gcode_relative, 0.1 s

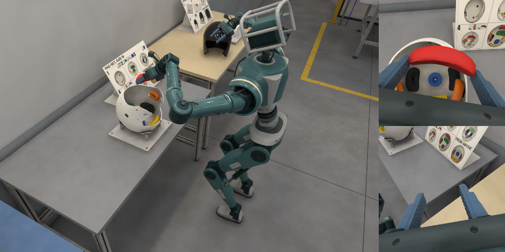R 452 -410 313, 50 67 -55, 85 -48 20, 57. L 553 257 329, 70 4 -71, -17 -96 -22, 103. Base. Camera -186 1269 1151, 31 -67 -68, -89 -46 4

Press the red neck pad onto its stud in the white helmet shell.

T2 G91 G1 X0.7 Y11.2 Z-1.8 A-2.9 B-1.5 C1.9 S92.9
